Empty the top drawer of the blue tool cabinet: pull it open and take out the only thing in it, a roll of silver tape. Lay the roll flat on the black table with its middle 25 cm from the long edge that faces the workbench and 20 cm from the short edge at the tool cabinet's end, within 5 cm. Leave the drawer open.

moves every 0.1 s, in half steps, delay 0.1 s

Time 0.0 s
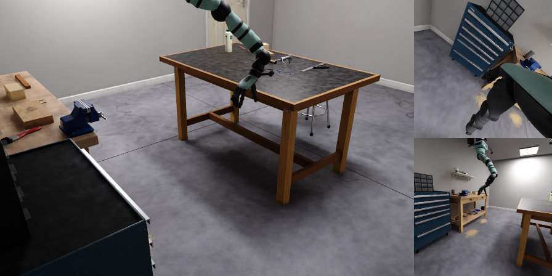C527 R548666668500600500419500442096t515488623i526605624m505606625r484606622l460602603e517559704

hold
B499502501
B498507502
B496515505
B494523508
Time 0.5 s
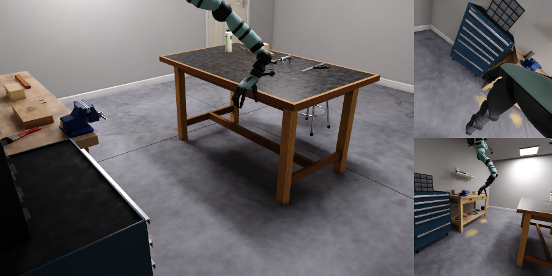C527 R550666667500600500419500441096t515488623i526605624m505606625r484606622l460602603e518560703

B492530510
B490536512
B488542514
B487548515
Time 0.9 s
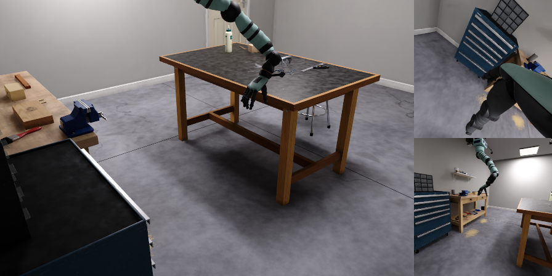C527 R563666662500600500421500438096t515488623i526605624m505606625r484606622l460602603e528559698

B485553517
B484556519
B483560520
B482563521
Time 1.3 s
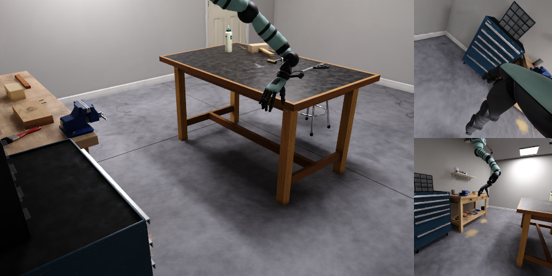C527 R585666654500600500425500434096t515488623i526605624m505606625r484606622l460602603e548559688

B481565522
B481565522
B481566522
B481566522
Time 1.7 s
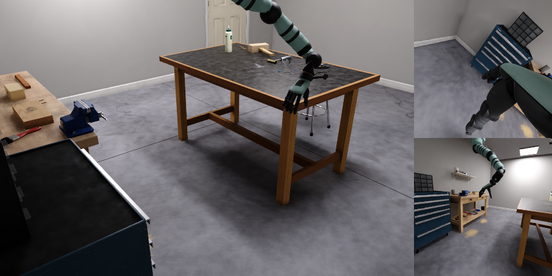C527 R613666646500600500429500429096t515488623i526605624m505606625r484606622l460602603e573559677

B482564522
B482562521
B483559519
B484556518
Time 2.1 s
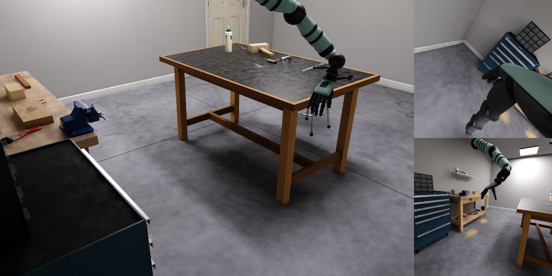C527 R640666639500600500434500425096t515488623i526605624m505606625r484606622l460602603e599560668

B486551517
B487546516
B488541514
B490535512
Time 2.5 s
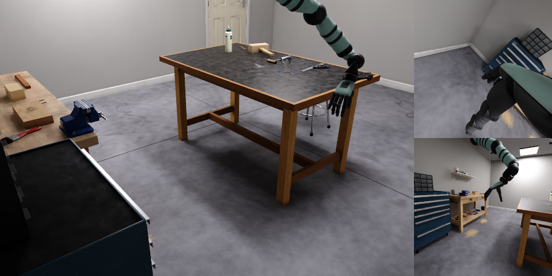C527 R662666636500600500438500421096t515488623i526605624m505606625r484606622l460602603e620559662

B493528509
B495521507
B496514504
B498506502
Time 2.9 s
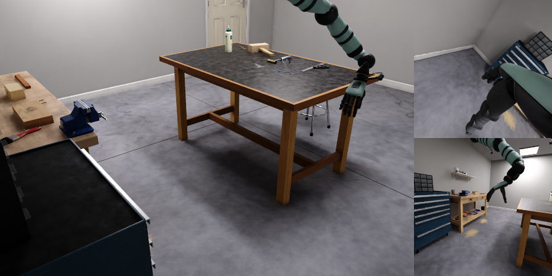C527 R673665634500600500440500420096t515488623i526605624m505606625r484606622l460602603e632559659

hold
hold
hold
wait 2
R500506500e500506500
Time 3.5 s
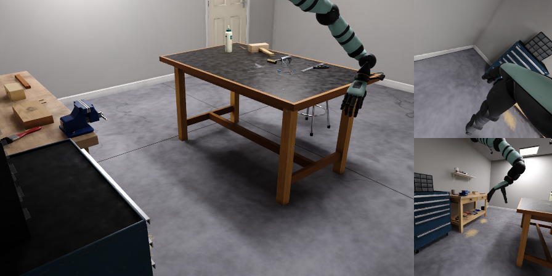C527 R673666635500600500441500420096t515488623i526605624m505606625r484606622l460602603e633559659

R500514500e500514500
R500522500e500522500
R500530500e500530500
R500538500e497542499
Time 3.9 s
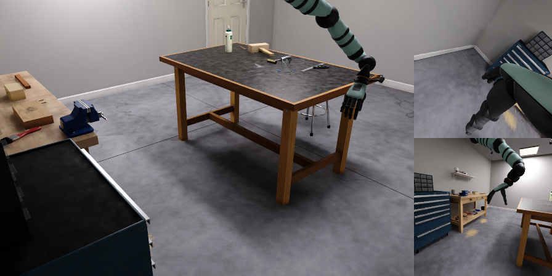C527 R674669635500600500441500420096t515488623i526605624m505606625r484606622l460602603e633562659

R500546500e493552499
R500552500e490560498
R500552500e492556497
R503546501e497548499
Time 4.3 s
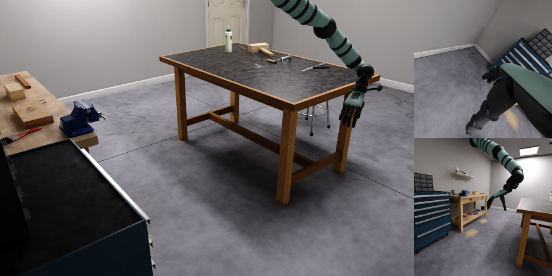C527 R673680634500600500441500420096t515488623i526605624m505606625r484606622l460602603e632574659

R503544501e499544498
R500544500e500542500
R500544500e500542500
R503542501e500542500
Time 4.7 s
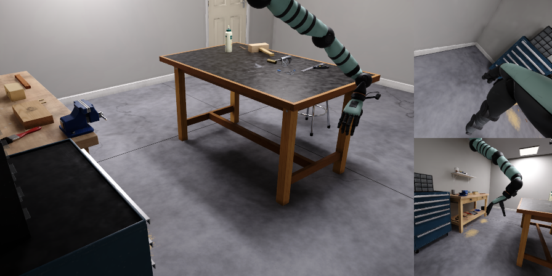C527 R673690635500600500441500420096t515488623i526605624m505606625r484606622l460602603e631585659

R502544499e500542500
R502544499e500542500
R502544499e500544500
R501544502e500544500
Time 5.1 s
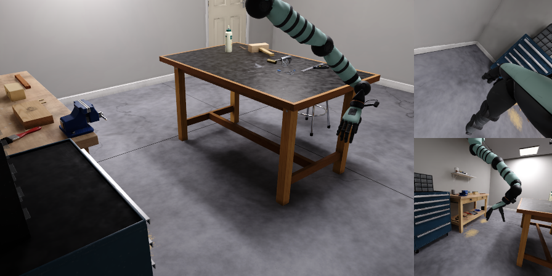C527 R673700634500600500441500420096t515488623i526605624m505606625r484606622l460602603e631594659

R500544500e500544500
R500548500e497546499
R502548499e497546499
R502544499e500542500
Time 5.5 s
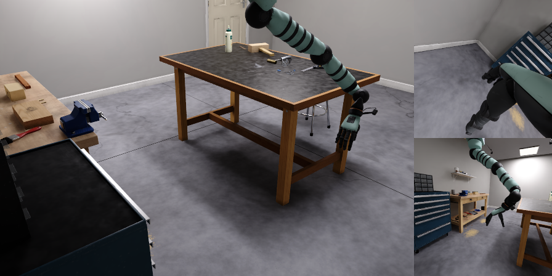C527 R673710634500600500441501420096t515488623i526605624m505606625r484606622l460602603e631605659

R503544501e500544500
R501542502e500542500
R500546500e500544500
R502544499e500542500
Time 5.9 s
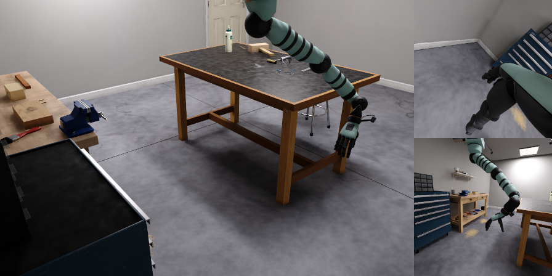C527 R673720635500600500441500420096t515488623i526605624m505606625r484606622l460602603e631614659

R500546500e500544500
R501544502e498544501
R501542502e500542500
R502538499e505534502
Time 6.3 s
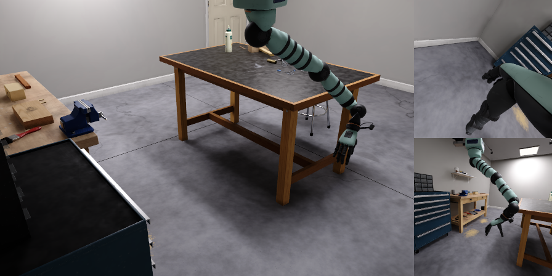C527 R673730635500600500441500420096t515488623i526605624m505606625r484606622l460602603e631625659

R502530499e513518503
R502522499e510512502
R501512502
R498506501e500504500
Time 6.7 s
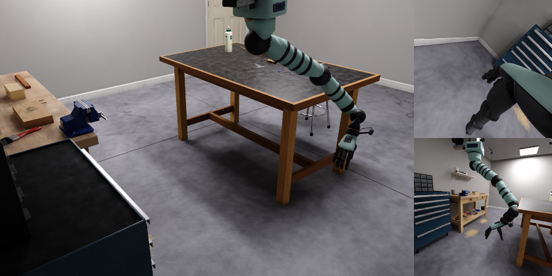C527 R674736634500600500441500420096t515488623i526605624m505606625r484606622l460602603e633630659

hold
hold
hold
hold
R497502499
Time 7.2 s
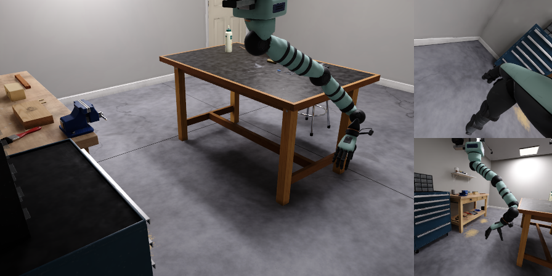C527 R674737635500600500441500420096t515488623i526605624m505606625r484606622l460602603e633630659

R495508498
R488518499498498501500
R478530500497498499500
R467542501497496499500
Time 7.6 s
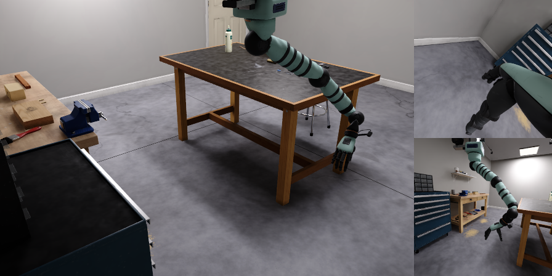C527 R672739634500600499441499419096t515488623i526605624m505606625r484606622l460602603e632632659

R464552501497496499500
R452564498497496499500
R437572496497496499500
R432578499496494497500
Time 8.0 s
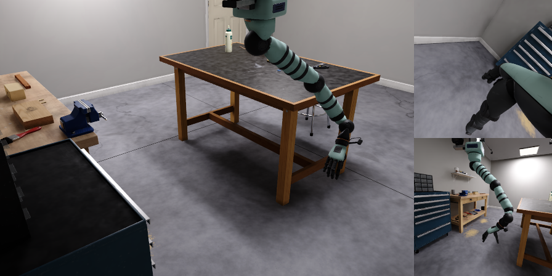C527 R662752634500600497444498417096t515488623i526605624m505606625r484606622l460602603e628639660

R420586498496494497500
R405590495498494496500
R398592490
R388592488501496497500
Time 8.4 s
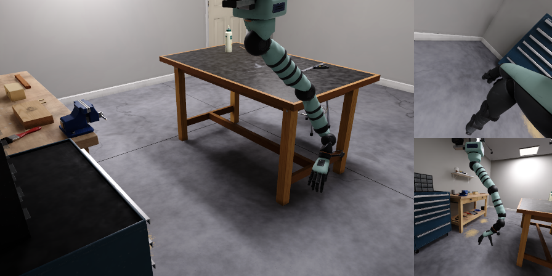C527 R643771633503600495447497415096t515488623i526605624m505606625r484606622l460602603e618649661

R373592485503496496500
R363588483
R355584476504500498500
R345576470506502499500
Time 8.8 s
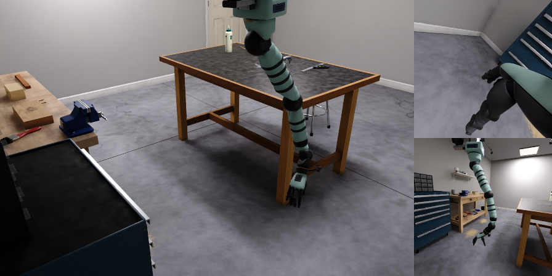C527 R614791630505600496449499414096t515488623i526605624m505606625r484606622l460602603e603662659

R340566466506506499500
R338558460506508499500
R330548455506508499500
R332536450507510501500
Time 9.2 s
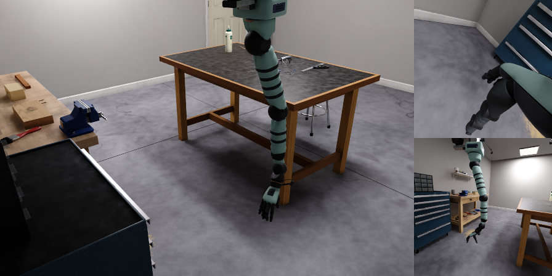C527 R577806622506600500445503417096t515488623i526605624m505606625r484606622l460602603e585672654

R338524449507512501500
R343512444505514502500
R346502442504516503500
R355496442504516503500
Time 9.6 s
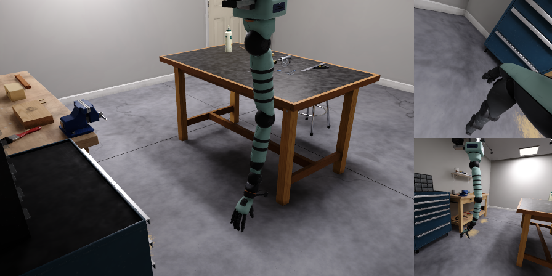C527 R541810610505600504437506423096t515488623i526605624m505606625r484606622l460602603e568677646

R367488443503516501500
R377482444501516502500
R389478447499516503500
R404476450499514503500
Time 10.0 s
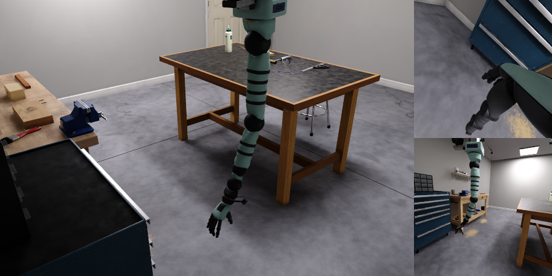C527 R511807597505600504427507431096t515488623i526605624m505606625r484606622l460602603e554679637

R419476456499512503500
R432478461499510503500
R445482468501510502500
R461486477500508500500
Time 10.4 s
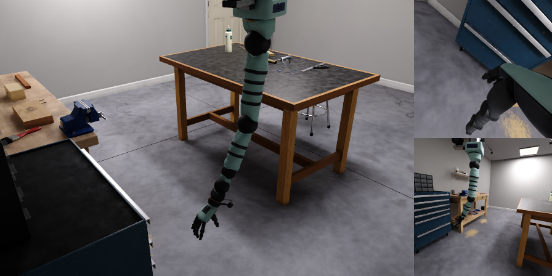C527 R494802588504600503421505438096t515488623i526605624m505606625r484606622l460602603e545678631

R477488485498504501500
R488494495
hold
hold
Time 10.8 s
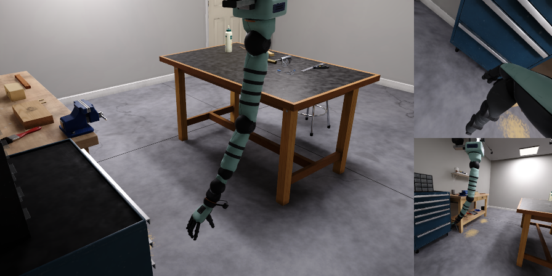C527 R489800585504600503420505441096t515488623i526605624m505606625r484606622l460602603e542678629

R500500500
hold
R495494496499500503500t500502501i500498501m500497500r500497500l500498501
R485482488497500506500t500506501i499494501m500494500r501494500l501496502
R472466481492500511500t500509501i499491501m500491500r501491500l501494503
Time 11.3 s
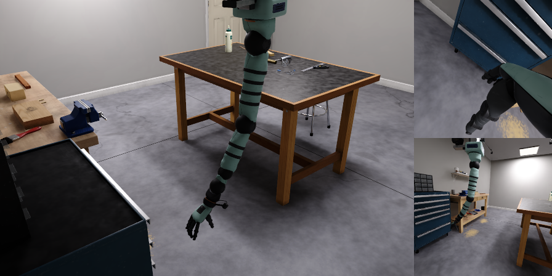C527 R488799584502600502420503441096t515489623i526604625m505605625r484604622l461601604e542678629

R458446472486500516500t500510501i499490500m500490500r501490500l501494503
R454432468483500520500t500510500i499491500m500489500r501490500l501494503
R453424466484500522500t500510500i499490500m500489500r501490500l502493503
R452418464483500524500t500511500i499490500m500489500r501490500l502492502
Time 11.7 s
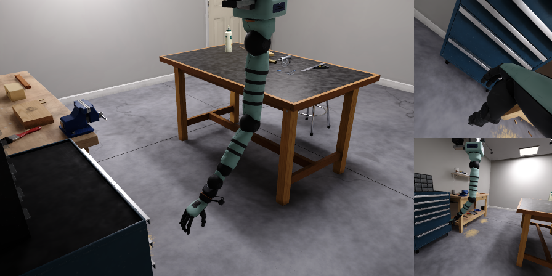C527 R478786578489599492420486441074t515502625i525591626m505591625r485592622l462593608e548679633

R452416464482500525500t500511500i499489500m500489500r501489500l502491501
R453416466482500523500t500505500i500499500m500499500r500495500l502493500
R451416467482500523500t500498500i500500499m500499500r500499500l500498500
R450418465482500523500t499500500i500498500m500497500r500498500l500499500
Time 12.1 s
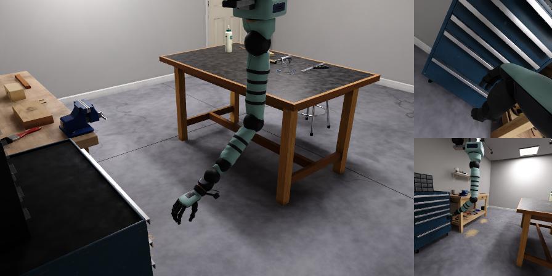C527 R467767569472594479425465444055t515512625i524582626m505582625r486581622l465582609e553679637

R453422466482500523500t500499500i500499500m500499500l501496500
R453420466483500524500t501513499i500494500m500497500l501496500
R451416467483500524500t500500499i500499500m500499500l500499500
R449414466481500524500t500501500i500498500m500498500l500499500
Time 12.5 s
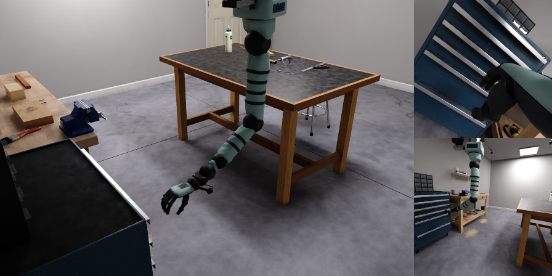C527 R456748561455583468433445450047t516517624i523579625m505580625r486579622l465579609e552679636

R450416465481500524500t499498500
R456418467482500523500
R458416467482500523500t500501500
R459416469483500524500
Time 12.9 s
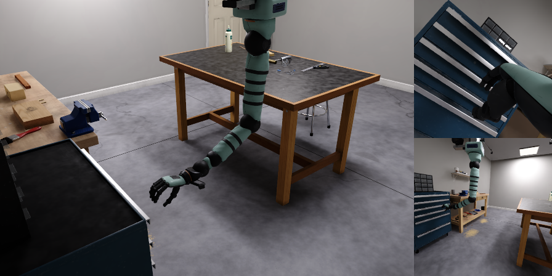C527 R444729553442569457444428459048t515515624i523578625m505579625r486579622l465579609e548679634

R458416470482500525500
R458416470481502524500
R458414472482502523500
R460414471483500524500
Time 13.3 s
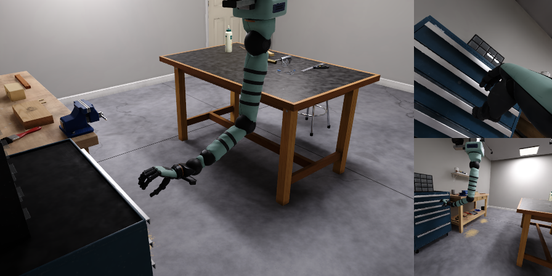C527 R434709546430551449459414470048t515515624i523578625m505579625r486579622l465579609e542678629

R457416468483500524500
R452422464484500522500
R448432460487500518500
R447448462489500514500
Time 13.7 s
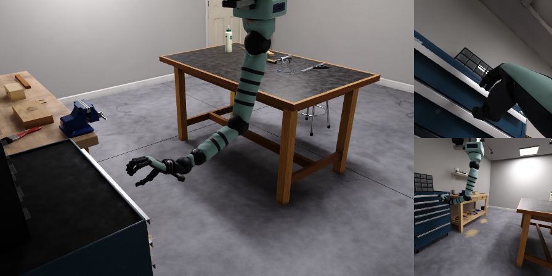C527 R424690539423531444475405481048t515515624i523578625m505579625r486579622l465579609e533675622

R456470467
R470486477496500502500
R485496488498500501500
R492498493
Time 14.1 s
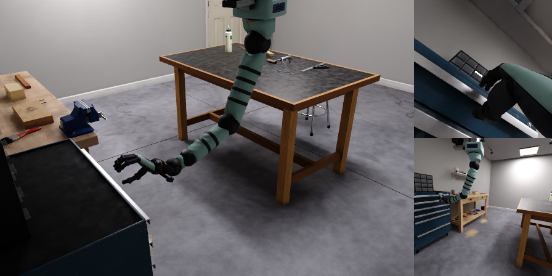C527 R415683532422525443480403486048t515515624i523578625m505579625r486579622l465579609e522670614

hold
hold
hold
R482500487t500503500i500497500m500497500r500497500l501497500
R464498474t500505500i500495500m500495500r500495500l501495500
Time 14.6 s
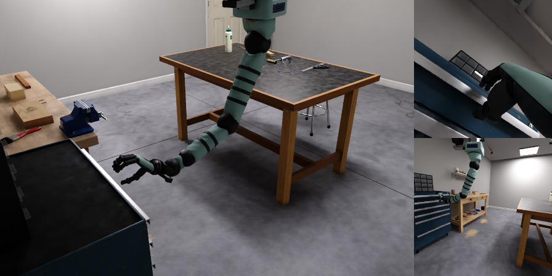C527 R415683532422525443480403486048t515515624i523578625m505579625r486579622l465579609e520669613

R456494467i500495500m500495500r500495500l501495500
R462498470t500504500i500495500m500495500r500495500l501495500
R470500477t500503500i500495500m500495500r500495500l501495500
R478498484t500504500i500495500m500495500r500495500l501495500
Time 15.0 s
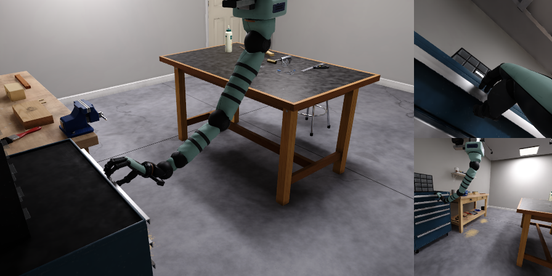C527 R406683525422524443480403486037t515520624i523572625m505573625r487573622l467573609e509661605

R489500492t500504500i500495500m500495500r500495500l501495500
Rt500504500i500495500m500495500r500495500l501495500
Rt500504500i500499500m500499500r500495500l501495500
Rt500504500r500494500l501495500
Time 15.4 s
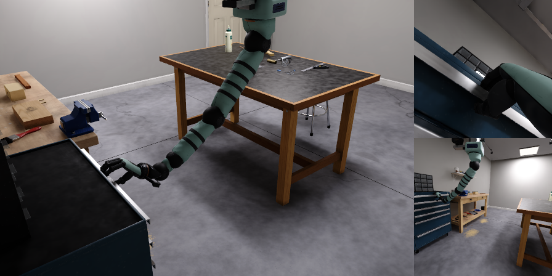C527 R403682523422524443480403486028t515525624i522567626m505568626r487567622l468566609e504656601

Rt500504500r500499500l501495500
Rt500504500r500500499l501495500
Rt500504500l500501500
Rt500504500l500501500
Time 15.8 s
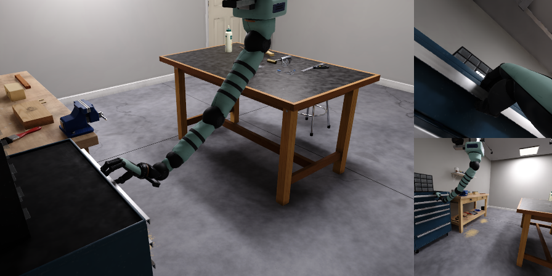C527 R403682523421524443481403486023t515529624i522567626m505568626r488566622l469562610e504656601

Rt500504500
Rt500505499i500496499m500497499l500499500
Rt501516494i499489497m500494498r500497499l500498499
Rt503526489i499484495m500491497r500496499l500497499
Rt503527488i499483495m500490497r500495499
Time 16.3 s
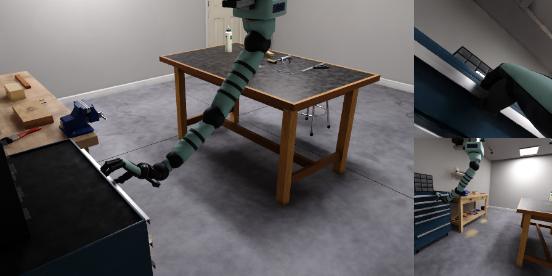C527 R403683523421524443480403486018t515534624i522567625m505567625r487566621l469563609e504656601

R504502503l500498500
R514502509t503525489m500491497
R525502518r500495499
R543500532l500497499
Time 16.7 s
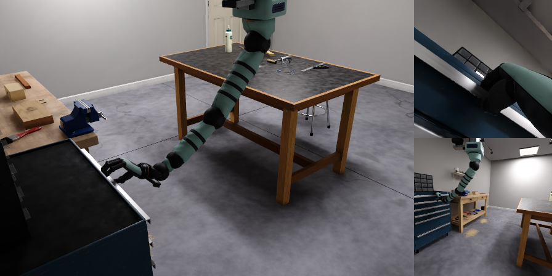C527 R404682524421524443481403486017t515534624i522566625m505566625r488566622l469562609e505657602

R562500547t504527488m500492497r500496499l500498500
R580500560
R586500561
R588500560
